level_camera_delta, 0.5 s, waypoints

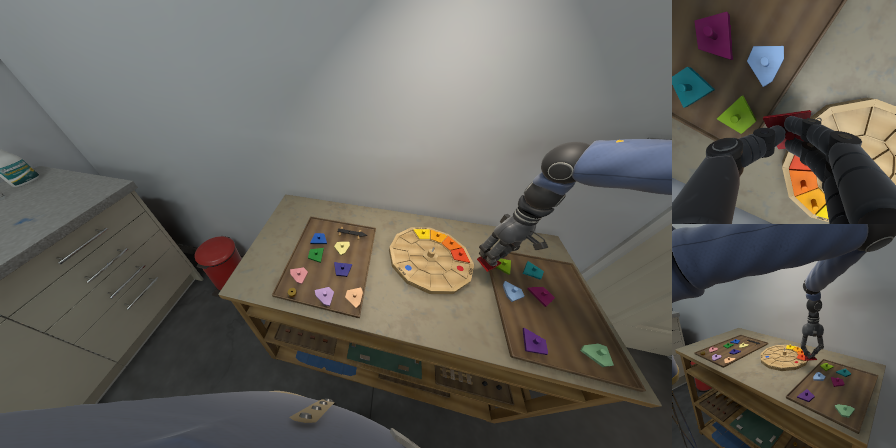R 531 615 460, 0 100 0, -97 0 -26, 0, tips 0 -10 176, 15 10 178, -15 12 179. Base. Camera 706, 0 70 71, 100 1 0

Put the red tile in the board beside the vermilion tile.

R450504507500460501500t500504499i500498500m500496499 B500500500
